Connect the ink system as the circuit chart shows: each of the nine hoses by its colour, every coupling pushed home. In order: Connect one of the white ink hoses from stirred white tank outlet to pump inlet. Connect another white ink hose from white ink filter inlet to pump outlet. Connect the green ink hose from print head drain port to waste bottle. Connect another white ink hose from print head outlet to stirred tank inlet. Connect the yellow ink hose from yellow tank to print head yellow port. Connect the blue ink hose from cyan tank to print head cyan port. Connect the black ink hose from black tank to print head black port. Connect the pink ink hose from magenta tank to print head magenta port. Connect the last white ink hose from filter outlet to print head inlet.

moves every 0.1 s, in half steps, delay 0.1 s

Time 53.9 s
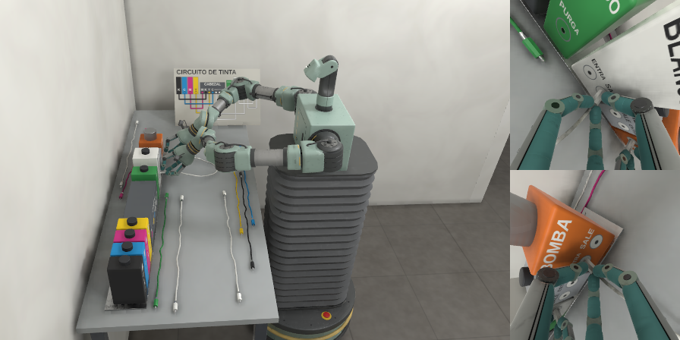C535 R415784690430571493570571506008t500480647i507501646m492502645e494728751 L417784653429570494430429494011t500520647i509495642m491496643e485727593

R492500497i513510501m490509502 L504494494i510494505m490493505
R506494498500500500500i515512501m488510502 L518488497500498500500i511493506m489492506
R522472501500500496500i516512501m486511502 L532466498500498494500i513492506m487491506
R542442503501498490500i509507501m492506502 L546442503501500488500i505497502m494496502
R552416506501498488500i501500500m499500500 L554420504501500486500i499500499m500501499
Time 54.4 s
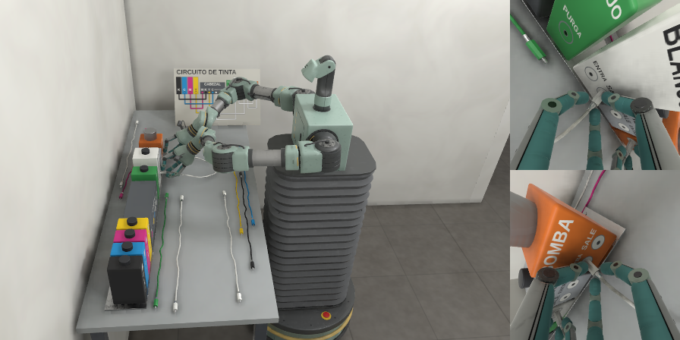C535 R416782690431572493572569507030t500480647i521513646m480513647e494725753 L420781652431572493428431493029t500520647i520488648m480488648e484724591

R550416503501500486500i497497500m503498500 L550422501501500486500i497502499m503502499
R532444500503500488500i496497500m503497500 L532448500m503502499
R514472497 L512476497
Rm501499500 L502494498
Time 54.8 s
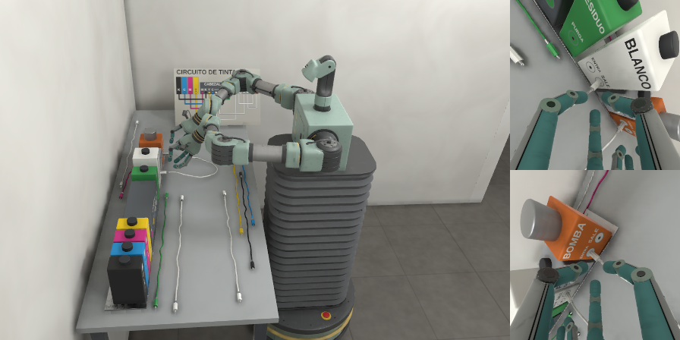C535 R423771691436576494576564508025t500480647i518510646m482510647e496718755 L427771653436576494424435493024t500520647i518490647m482490647e484716590

R500498498 L500498498500500498500
hold
hold
hold
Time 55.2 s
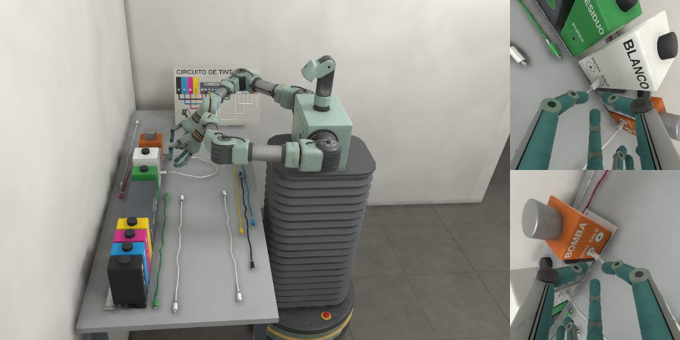C535 R423771691436577494577564508024t500480647i517510646m483510647e496718755 L427771653436577494424436493024t500520647i517490647m483490647e484716590

hold
B500503500
B500514500
B500530500
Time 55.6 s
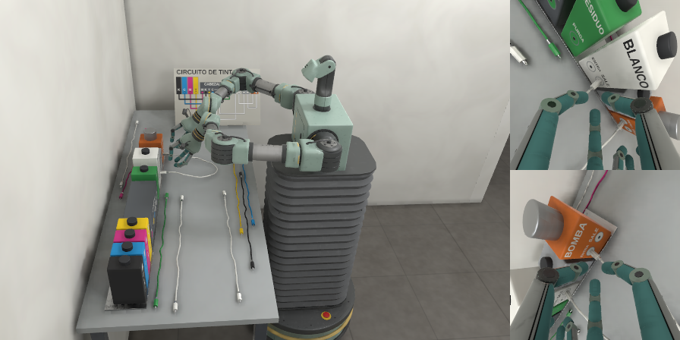C535 R423771690436577494576564507024t500480647i517510646m483510647e496717753 L427771652436577493423436493024t500520647i517490647m483490647e484716588

B500544500
B501554500
B501560500
B500561500
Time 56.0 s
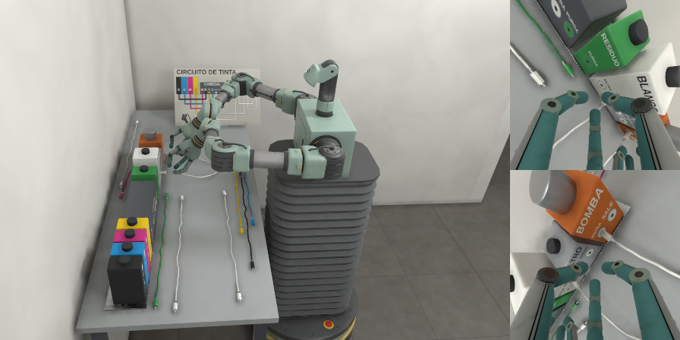C535 R425771671436577494576564508024t500480647i517510646m483510647e497717732 L428771633436577494424436492024t500520647i517490647m483490647e486716566

B500555500
B500544500
B501531500
B500516500
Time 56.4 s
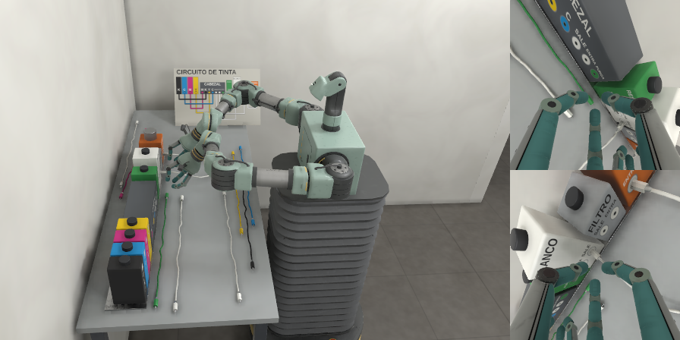C535 R427771648436577494576564508024t500480647i517510646m483510647e500718713 L431771610436577494424436492024t500520647i517490647m483490647e488716548

hold
hold
hold
hold
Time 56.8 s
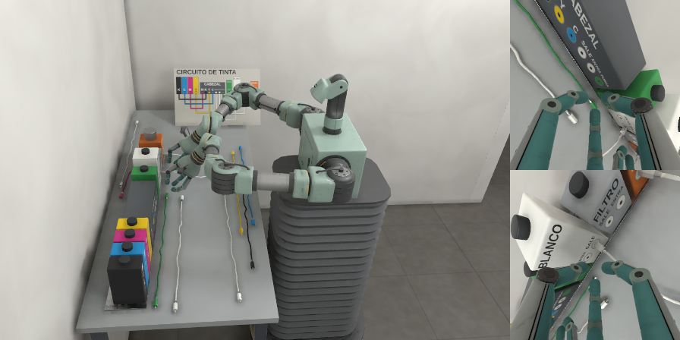C535 R426771649436577494577564507024t500480647i517510646m483510647e500718712 L430771611436577494423436493024t500520647i517490647m483490647e488716547

hold
hold
hold
hold
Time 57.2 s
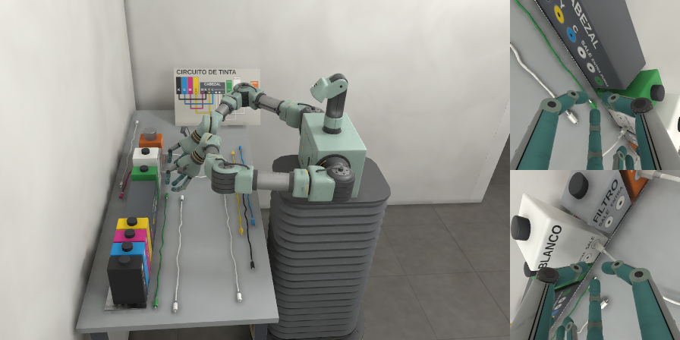C535 R427771648436577494576564508024t500480647i517510646m483510647e500717712 L430771610436577494424436493024t500520647i517490647m483490647e488716547

hold
hold
L502496496
hold
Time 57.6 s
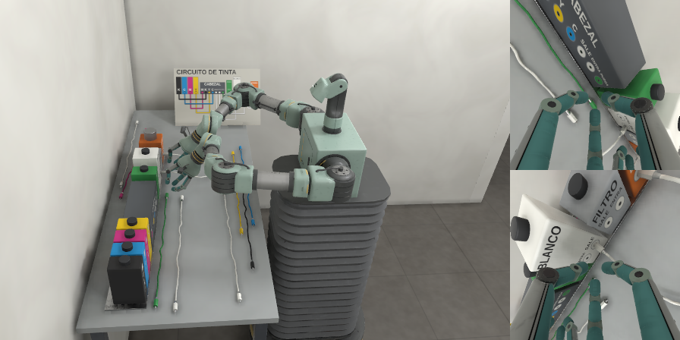C535 R427771649436577494576564508024t500480647i517510646m483510647e500718712 L430771611436577494424436493024t500520647i517490647m483490647e488716547

R502496498500504500500 L505496486500496500500
R504496498500512500500 L509496462500488500500
R506494496500520500500 L513496431500480500500
R509492493500530500500 L517496399500470500500
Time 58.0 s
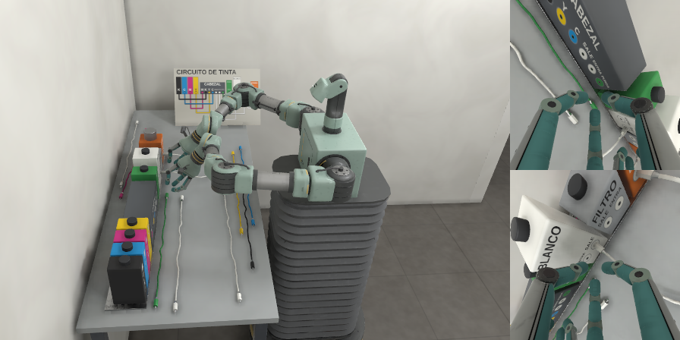C535 R427771649436577496577564505024t500480647i517510646m483510647e499717711 L431771607437577491424436490024t500520647i517490647m483490647e488715544

R509490491500536500500 L518494379500464500500
R511490489500540500500 L521494369500460500500
R511492487502542502500 L521492369500460500500
R511494485502542500500 L521494367500458500500
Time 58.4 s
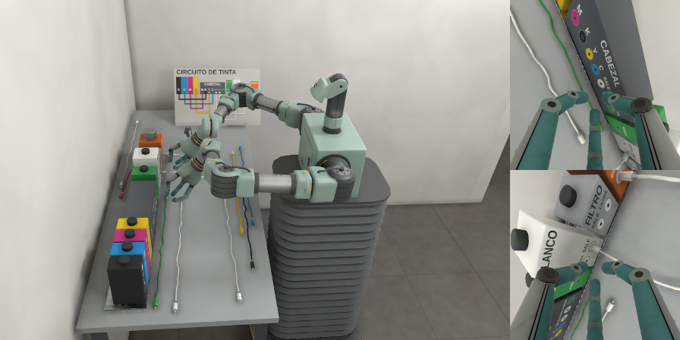C535 R428770648437577509576564488024t500480647i517510646m483510647e494715705 L434770587439577479428436474024t500520647i517490647m483490647e489711531

R511494483500542500500 L521494369500456500500
R511494479500544500500 L521494367498456500500
R512496473500546500500 L521494369498456498500
R512496469502546500500 L521496369498454500500
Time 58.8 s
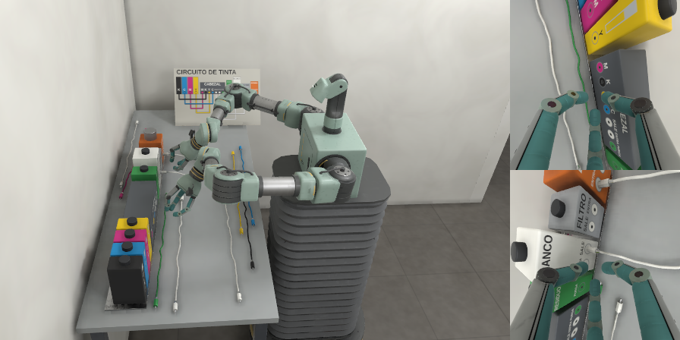C535 R429770645441577525571564470024t500480647i517510646m483510647e488711694 L437770564446577464437436457024t500520647i517490647m483490647e492706519

R513496463500546500500 L522498373500454500500
R513496461500546500500 L520498377500452500500
R513496457500548500500 L520498381500454500500
R513496455500548500500 L518498383500452500500
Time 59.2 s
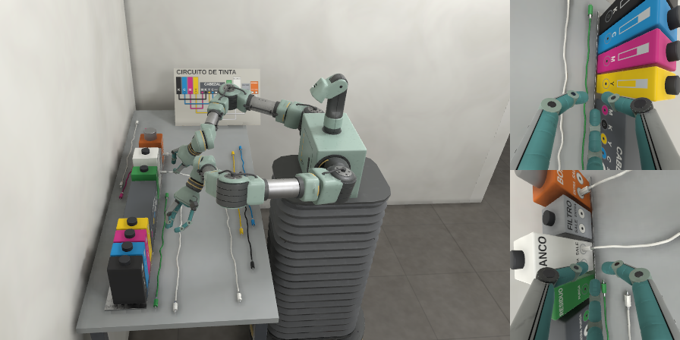C535 R431770640450577540560564452024t500480647i517510646m483510647e482706679 L441770542458577451450436442024t500520647i517490647m483490647e496702510

R511496451500546500500 L520498387500454500500
R511498449500546500500 L519498391500454500500
R514500447500546500500 L519498395500454500500
R516506443500546500500 L517504397498454498500
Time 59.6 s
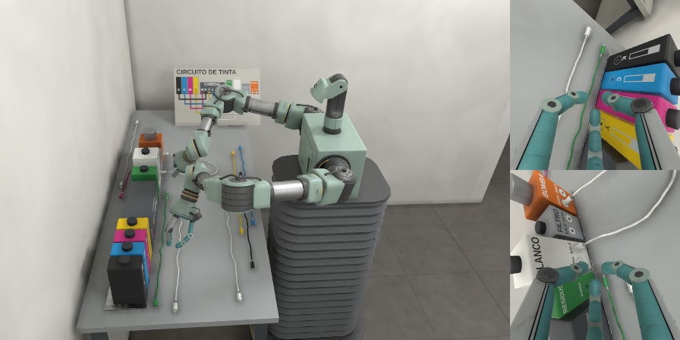C535 R433770632463577552544564437024t500480647i517510646m483510647e479701661 L444770522473577442468436430024t500520647i517490647m483490647e500700502

R514510439500546500500 L517508401498454500500
R514516435500546500500 L516516405498454500500
R513522433500546500500 L516520409500454500500
R515528431500546500500 L516526413500454500500
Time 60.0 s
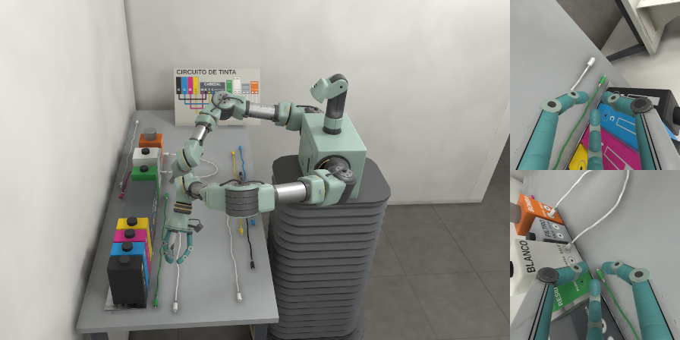C535 R436772621479577561526564428024t500480647i517510646m483510647e479702642 L447772505490577436488436424024t500520647i517490647m483490647e502701498

R512534437500540500500 L513534425500460500500
R511546457500528502500 L511546449500472500500
R507548478500514502500 L508546474500484500500
R504534496 L504532494
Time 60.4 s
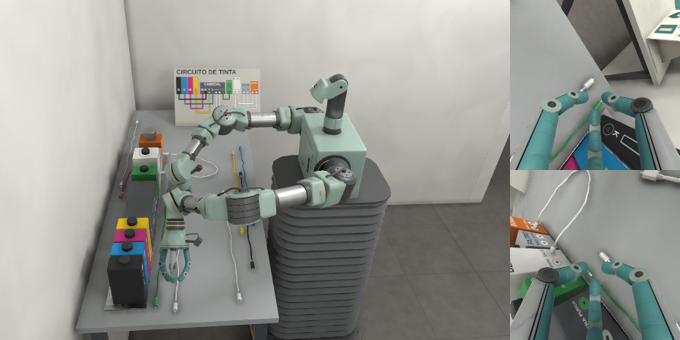C535 R438780611493576564508564424024t500480647i517510646m483510647e481710628 L449781492505577436505436423024t500520647i517490647m483490647e502707496

R504514502
hold
hold
R504498502500500500500
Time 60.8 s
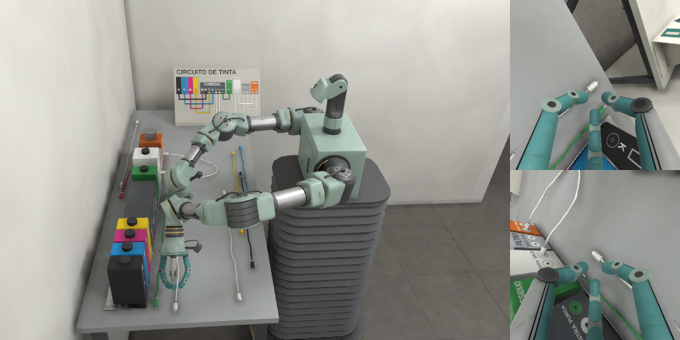C535 R438782611493577564508564424024t500480647i517510646m483510647e481712627 L449782492505577436506436423024t500520647i517490647m483490647e502708496

R502498502
hold
L502496506
L502494506
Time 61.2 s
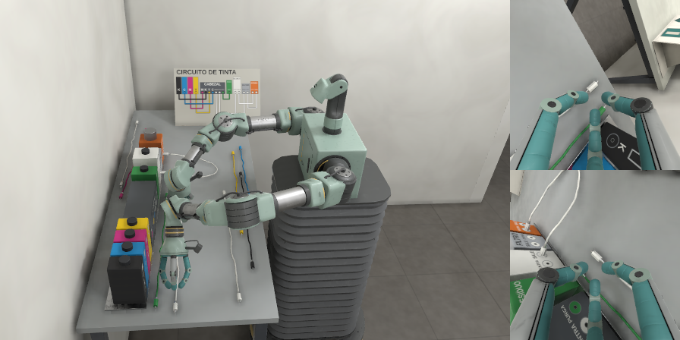C535 R438782611493576564508564424024t500480647i517510646m483510647e481712627 L449783492505577436506436423024t500520647i517490647m483490647e502708496

L502494506
hold
hold
hold
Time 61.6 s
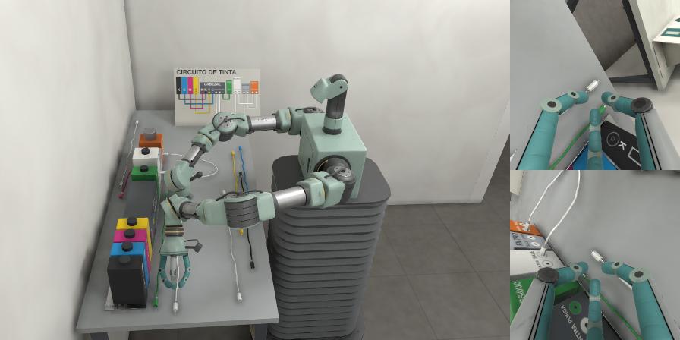C535 R438782611493576564508564424024t500480647i517510646m483510647e481712627 L449782492505577436506436423024t500520647i517490647m483490647e502708497

R501514514 L505514490
R500532526500502500500 L505532478500498500500
R500550534 L508550470
R500554532 L506556472
R500554524 L507554482
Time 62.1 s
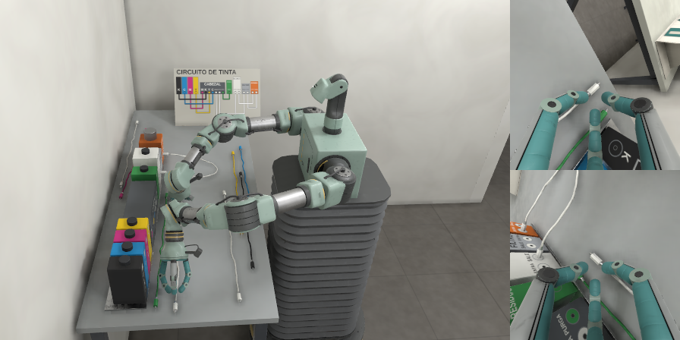C535 R437788614494576564508565424024t500480647i517510646m483510647e480717630 L449788489506577436507436423024t500520647i517490647m483490647e502713495

R503548514 L507548492
R504532506 L504530498
L504514502i500499500
L504510500500498500500
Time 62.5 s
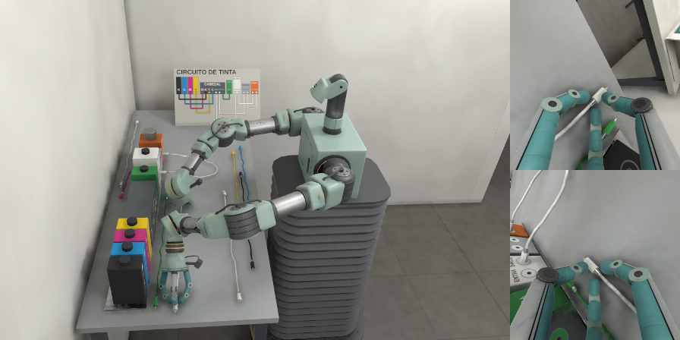C535 R437795616494576564507565424021t500480647i516507645m483506646e481721630 L450795487506577436507436423021t500520647i517494646m483493646e502718495

Ri502504502m500505501 Li501495501m499495501
hold
R504506504i502506503m499507502 Li489502500m511503500
Ri502507503m499508502 Li482506493m517506493
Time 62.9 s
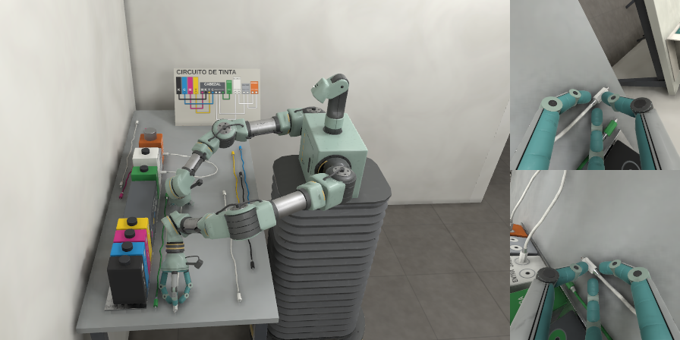C535 R437795616494576564507565424020t500480647i516506645m483506645e481722630 L450795487506577436507436424019t500520647i516495645m485495645e502718496

Ri503508503 Li484505493
R504506504498502500500i503509504m499509503 Li493501496m507501496
Ri504509504m499510503 Li494499498m507499497
Ri504510504m498511503 Li494498498
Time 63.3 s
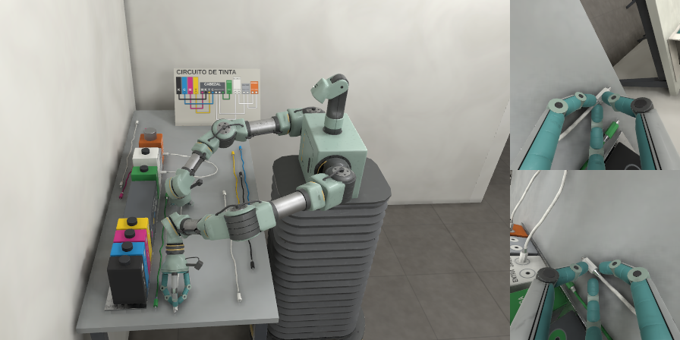C535 R437795616494576564507564424021t500480647i516507646m484507646e480721630 L450796487506577436507436424010t500520647i509498643m491499643e502718496

Ri504510504m498511503 Li493499498
Ri504511503m498512502
hold
Ri505511503m497512502
Ri505512504m497512503
Rm497513503
Ri505512504
Ri506512504m496513503
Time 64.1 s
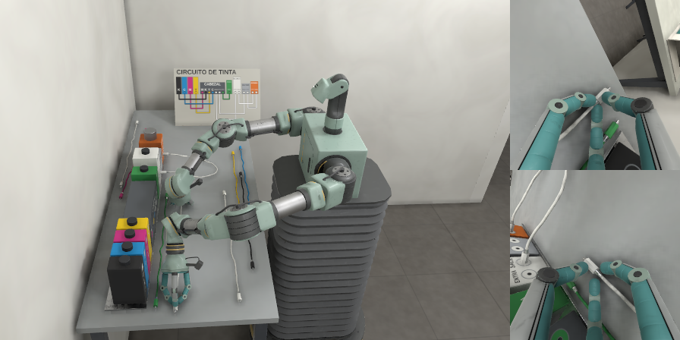C535 R437794617494576564506565424022t500480647i516508646m484509646e480721630 L450796487506577436507436424010t500520647i509498644m491498644e502718496

Ri493497501m507497501
Ri484492493m517491492
hold
Ri491496495m510496494
Ri493501498m508500497
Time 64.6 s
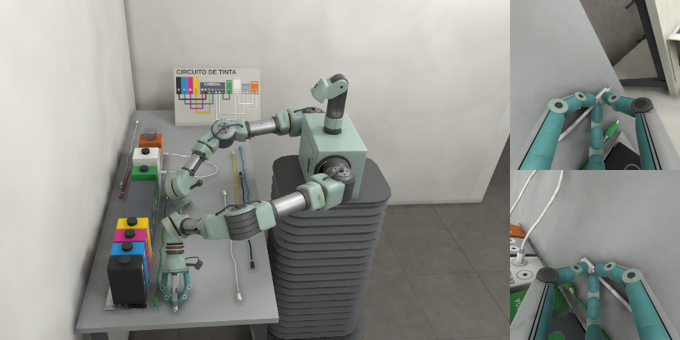C535 R437796616494577564507564424010t500479647i509501643m491502643e480722630 L450796487506577436507436424010t500520647i509498644m491498644e502718495

Ri492501498m508500497
Rt500499501i492500498m509499497
Rm509498497
hold
Rt500499500
hold
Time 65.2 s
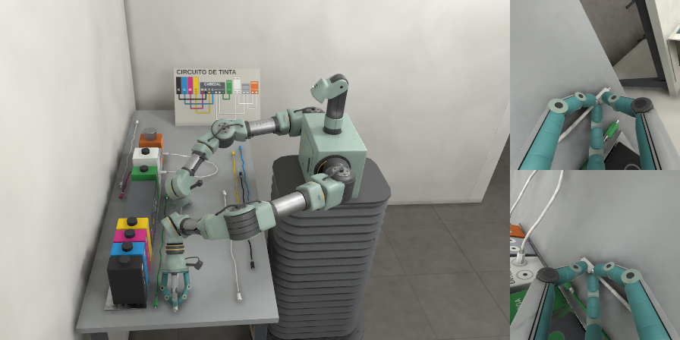C535 R438796616494577564507564424010t500478647i509501645m492501644e480722630 L450796487506577436507436424010t500520647i509498644m491498644e502718495

hold
R504480502 L504478504
R504456500i490498496m510497495 L504454506
R502418498i489496495m511496494 L504416506
R502394498500500500500i488495494m512495494 L504392506i491502496m510502495
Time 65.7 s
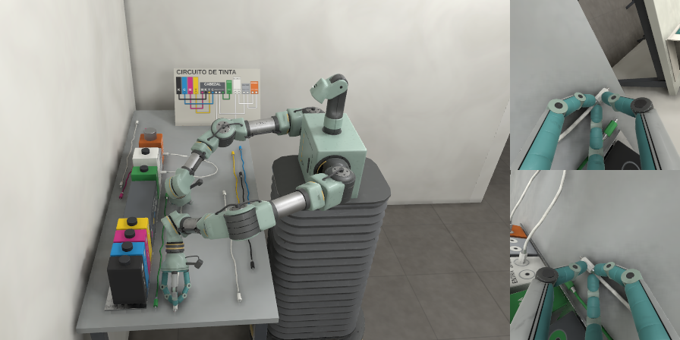C535 R437791616494577564507564424010t500478647i509501645m491501645e480717631 L450791488506577436507436423010t500520647i509497644m491497644e503714494

R504390500i487496494m513495494 L504388504i489503495m512503495
R504406500i487496494 L502404504i488504494m513504494
R504440502m513496493 L502438502i487504494
R502470502 Li486503493
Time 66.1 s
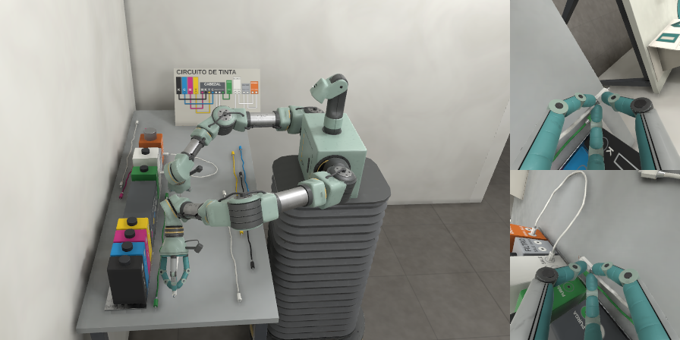C535 R438774616494577564507564424011t500478647i509498645m492498645e481705632 L450774488506577437507436423009t500520647i509498644m491499644e505704493

hold
L502496500498500500500
L502496502
hold
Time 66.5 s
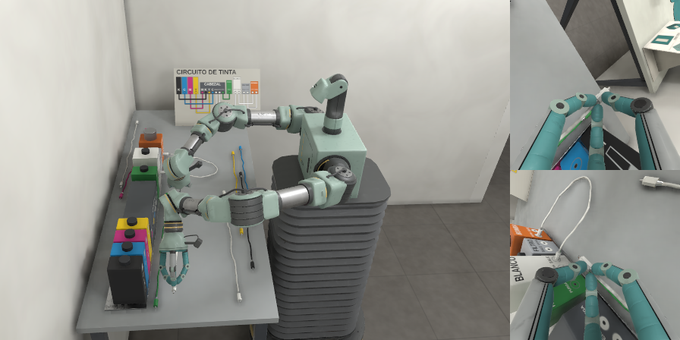C535 R437774616494577564507564424011t500478647i509498645m492498645e481705632 L450773488506577436507436424009t500520647i508499644m491499644e505703493

hold
hold
R504498506
hold
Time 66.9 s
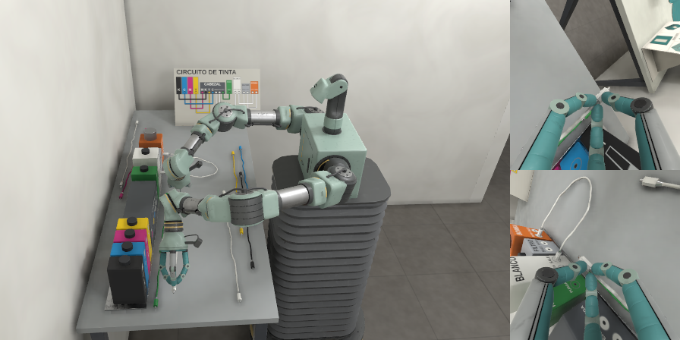C535 R438774616494577564507564424011t500478647i509498645m492498645e481705632 L450773488506577436507436424009t500520647i508499644m491499644e505703493

hold
hold
hold
B500496500
B500486500
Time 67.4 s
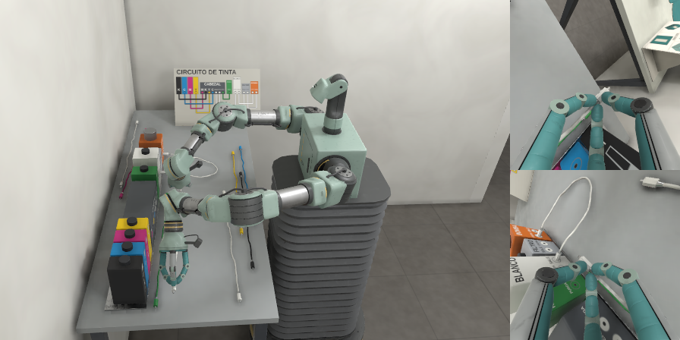C535 R438773616494577564507564424011t500478647i509498645m492498645e481705633 L450773488506577436507436424009t500520647i508499644m491499644e504703494

B500473501
B500461501
B500450500
B500442500
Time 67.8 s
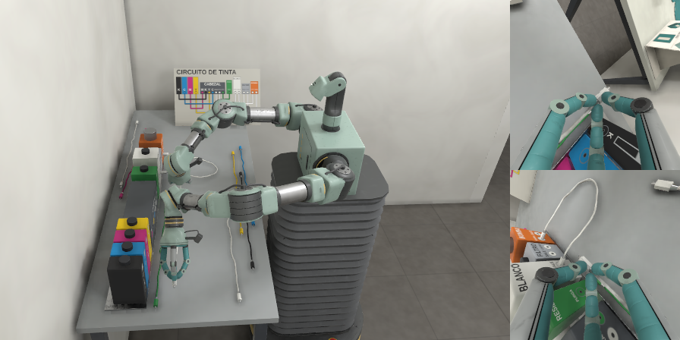C535 R437773628494576564507564424011t500478647i509498645m492498645e479704649 L449774499506577436507436424009t500520647i508499644m491499644e503703509

L504496502 B500436501
B500433501
B500432501
B501435501
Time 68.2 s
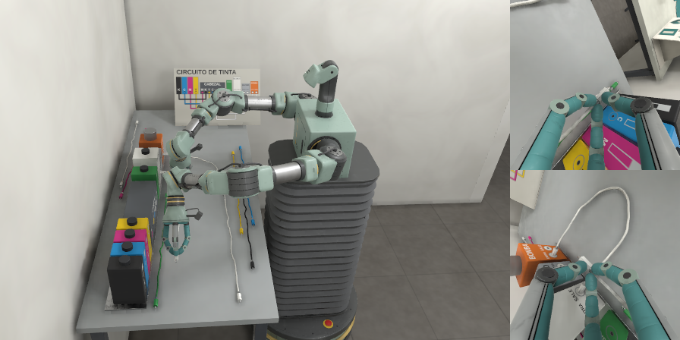C535 R434773654494577564507564424011t500478647i509498645m492498645e476705675 L447773526507576436507436424009t500520647i508499644m491499644e501703535

B501441501
B500448500
B500458500
B500470501
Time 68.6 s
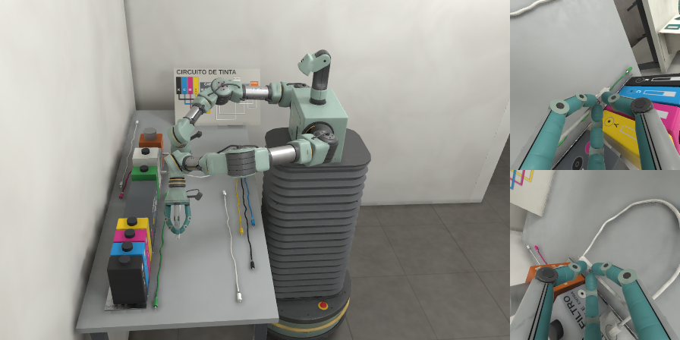C535 R431774680494577564507564423011t500478647i509498645m492498645e474705696 L444773552507576436507435424009t500520647i508499644m491499644e499703557

B500483501
hold
hold
hold
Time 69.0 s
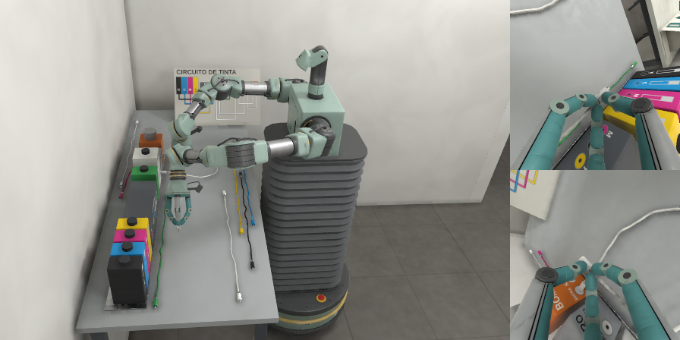C535 R431774684494577564507564424011t500478647i509498645m492498645e474705700 L444773556507576436508435424009t500520647i508499644m491499644e499703561

hold
hold
hold
hold
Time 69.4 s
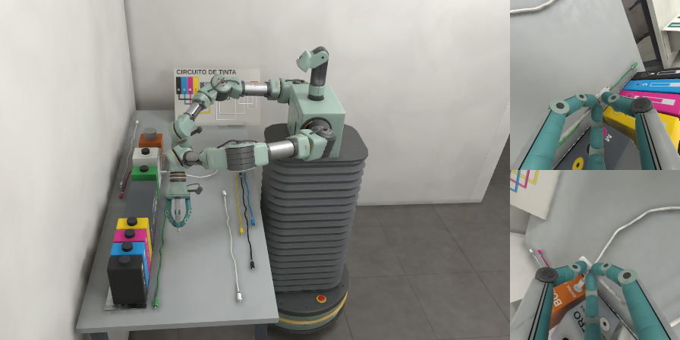C535 R431774683494577564508564424011t500478647i509498645m492498645e473705700 L444773555507577436508436424009t500520647i508499644m491499644e499703561

hold
hold
R501500520500488500500 L500498524500512500500
R499502542500476500500 L496500548500524500500
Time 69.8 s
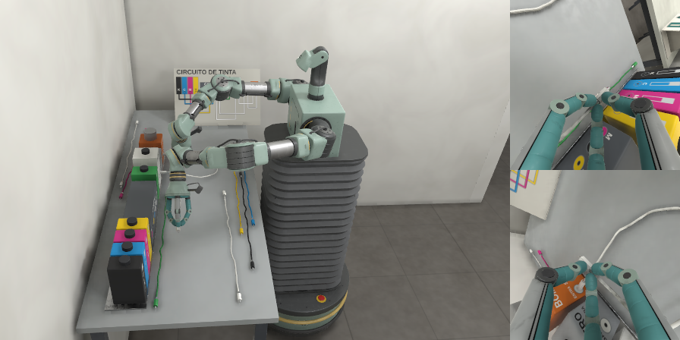C535 R431773683494577564508564424011t500478647i509498645m492498645e473704701 L444773555507577436508436424009t500520647i508499644m491499644e499703561

R497504564500464500500 L494502576500538500500
R497504572498458500500 L493502590500544500500
R497504572498454500500 L493504596500546500500
R497504568500452500500 L491506600500548500500
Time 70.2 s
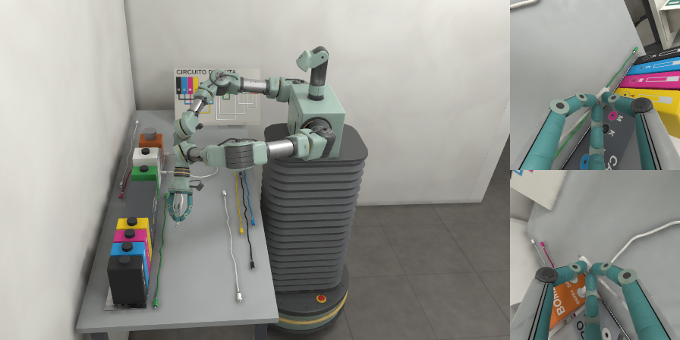C535 R429775695478577560526564428011t500478647i509498645m492498645e472703718 L442774569491577436488436424009t500520647i508499644m491499644e497703563

R497504562500452500500 L490506602500548500500
R498502560500452500500 L490504608500548500500
R498500556500452500500 L488502611500548502500
R498498554500452500500 L487500617500548500500
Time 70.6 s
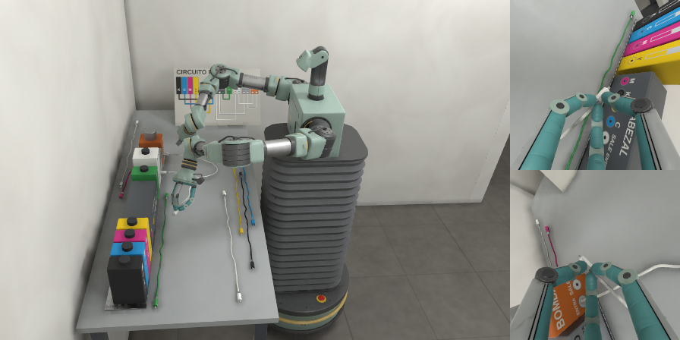C535 R428775703464577553543564436011t500478647i508498645m492498645e473705736 L440776584475576440470436430009t500520647i508499644m491499644e494704569

R498498548500454500500 L487498621500548500500
R499498544500454500500 L485496625502548500500
R499498538500452500500 L485498627502548500500
R501498534500452500500 L484498629502548500500
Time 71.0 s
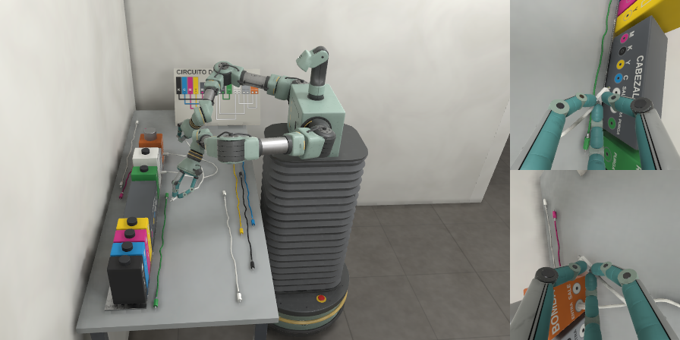C535 R427776711451577541559564451011t500478647i508498645m492498645e477709753 L436776606460577450452436441009t500520647i508499644m491499644e489706577

R502498528500452500500 L486498631500548500500
R502496524500454502500 L484496633500546502500
R503496520500456502500 L484500633500544502500
R503496516500456502500 L484506631500544500500
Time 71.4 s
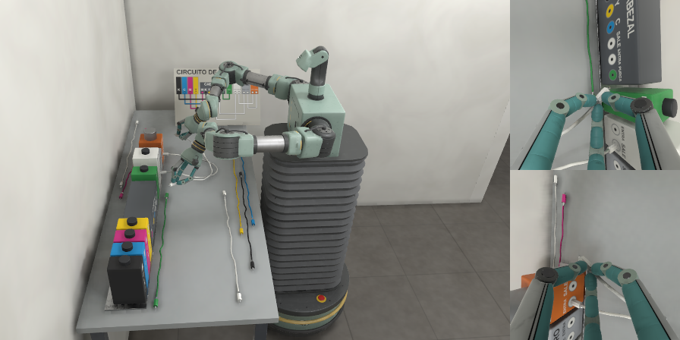C535 R426776716441577526570564469011t500478647i508498645m492498645e483714767 L433776629447576463437436457009t500520647i508499644m491499644e485709589

R503496512500458500500 L484514631502544500500
R503496508500458500500 L484522631502542500500
R504494504500460500500 L484524631502540500500
R504496500500460500500 L484526629500540500500
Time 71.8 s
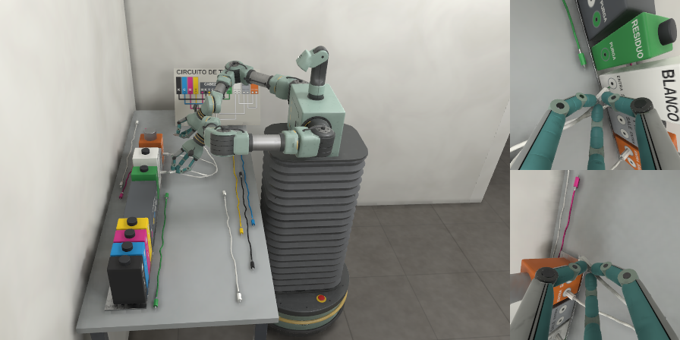C535 R426776718437577509576564490011t500478647i508497645m492498645e490717777 L429780655440577479427436476009t500520647i508499644m491499644e482715602

R502494498500462500500 L483526625502538502500
R500496496500466500500 L479524615502534502500
R486498495500476500500 L472518580502524502500
R472500494500486500500 L465510544502516500500
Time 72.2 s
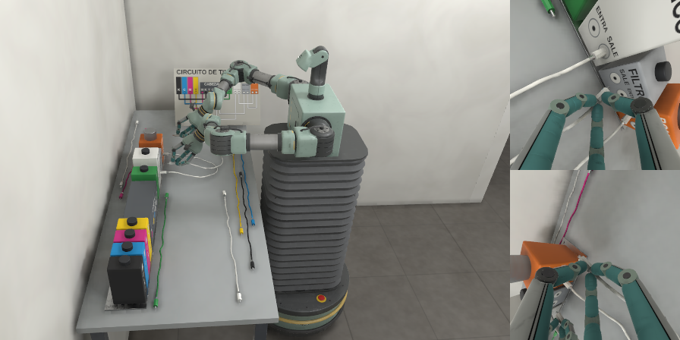C535 R426775717436577497577564504011t500478647i508497645m492497645e494718782 L425784674437577491424436489009t500520647i508499644m491499644e482722615

R474498494 L471502512
L484500499
R498496498500500502500 L498496498500500502500
L502496498500500502500
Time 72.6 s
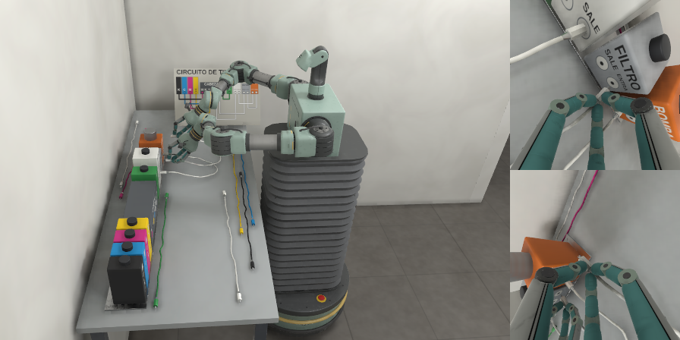C535 R422776716437577494577564508011t500478647i508497645m492497645e493718781 L421785677436577494423436493009t500520647i508499644m491499644e482724616

hold
hold
hold
hold
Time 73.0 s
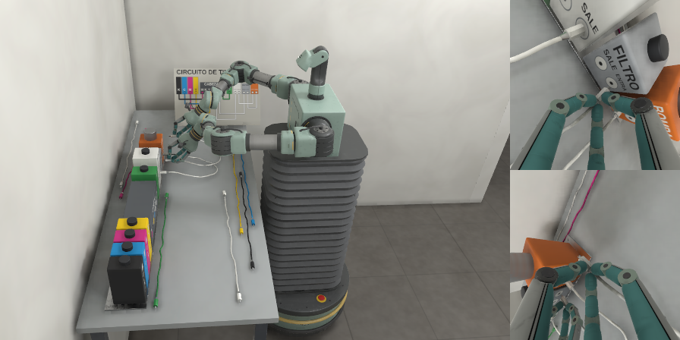C535 R422776717436577494576564507011t500478647i508497645m492497645e493718781 L421785677436577494424436493009t500520647i508499644m491499644e482724616

R502496494 L504498496
R503496492 L504498494
hold
hold
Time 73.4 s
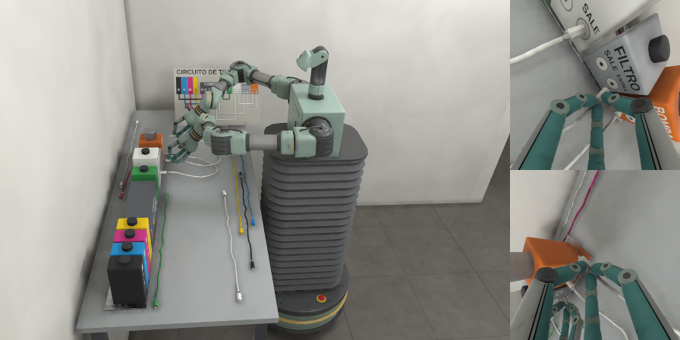C535 R422776716436577494576564507011t500478647i508497645m492497645e493718781 L421785677436577494424436493009t500520647i508499644m491499644e482724616

hold
R502498498
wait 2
R502496498 L496494496
L488494495
L482494495
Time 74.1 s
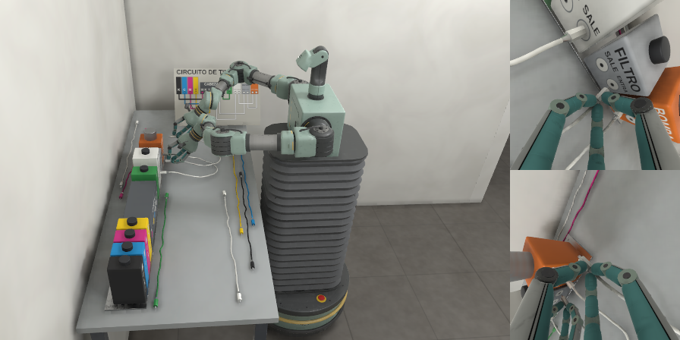C535 R422776716436577494576564507010t500478647i508497645m492497645e493718781 L419785677436577494424436493009t500520647i508499644m491499644e482724616

L482494497
L488496497
hold
hold
